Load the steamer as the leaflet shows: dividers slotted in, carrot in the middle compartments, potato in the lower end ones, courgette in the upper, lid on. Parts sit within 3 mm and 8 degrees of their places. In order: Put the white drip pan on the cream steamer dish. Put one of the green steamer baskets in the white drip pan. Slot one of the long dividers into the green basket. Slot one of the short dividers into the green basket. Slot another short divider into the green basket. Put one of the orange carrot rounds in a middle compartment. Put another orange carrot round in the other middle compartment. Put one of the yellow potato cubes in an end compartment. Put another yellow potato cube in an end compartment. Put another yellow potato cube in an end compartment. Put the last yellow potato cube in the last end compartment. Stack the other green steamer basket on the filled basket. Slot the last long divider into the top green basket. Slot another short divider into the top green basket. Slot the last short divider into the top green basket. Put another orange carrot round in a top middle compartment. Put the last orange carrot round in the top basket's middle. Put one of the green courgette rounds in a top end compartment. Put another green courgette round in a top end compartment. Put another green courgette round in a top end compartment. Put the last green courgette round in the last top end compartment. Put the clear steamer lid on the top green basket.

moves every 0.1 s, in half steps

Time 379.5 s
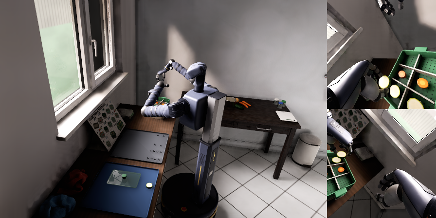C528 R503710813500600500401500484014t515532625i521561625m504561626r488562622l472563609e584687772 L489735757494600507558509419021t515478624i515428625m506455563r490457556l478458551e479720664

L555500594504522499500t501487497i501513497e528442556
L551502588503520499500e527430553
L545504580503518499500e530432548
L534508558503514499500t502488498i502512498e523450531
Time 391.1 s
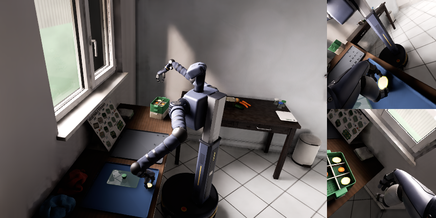C528 R503710813500600500401500484014t515532625i521561625m504561626r488562622l472563609e584687772 L492777519500600500443499418020t515477624i514429625m506457571r490460564l479461557e534687528

L499496502t503473492i505527492m500500497r500500497l501499498
L498478506t502476493i504524493m500500497l500500498
L492458516t502480495i504520495m500500497r500500497l500500498
L481454551500496500500t501484496i502516496m500500497r500500497l500500498
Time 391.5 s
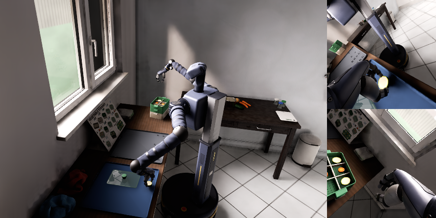C528 R503710813500600500401500484014t515532625i521561625m504561626r488562622l472563609e584687772 L491772521500600500442499418020t515478624i515429625m506457568r491460561l479460555e535684529

L468460584500494500500t501487497i502513497m500500497l500499498
L463468599500492500500t501489498i501511498m500500497r500499497l500499498
L462474603501492498500t501490498i500511498l500499498
L464474602503490499500t501487497i501513497m500499498
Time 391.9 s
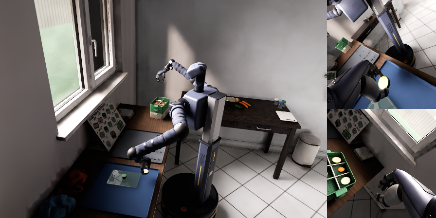C528 R504710813500600500401500484014t515532625i521561625m504561626r488562622l472563609e584687772 L483765541500600499447499415021t515478624i516429625m506457564r491459557l479459552e534680529

L465474604502490501500i501514497r499499499l500499499
L467478605502490501500
L468484608502490501500t502486497i502515496m500499499r499498499
L470486608502488501500t501485497
